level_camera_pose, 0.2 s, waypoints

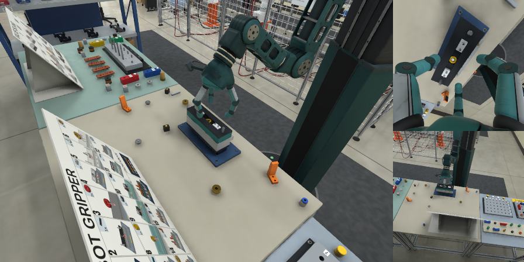R 68 417 555, -3 100 -1, 81 3 58, 82, tips 0 -50 153, 42 24 153, -43 25 153. Base. Camera 551, 2 68 73, 100 -4 0
R517604389497600499581503558082t500500500i500500500m500500500 B500500500

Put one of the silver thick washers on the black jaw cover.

R517598389497600499582503558059t500512491i490494490m510494491
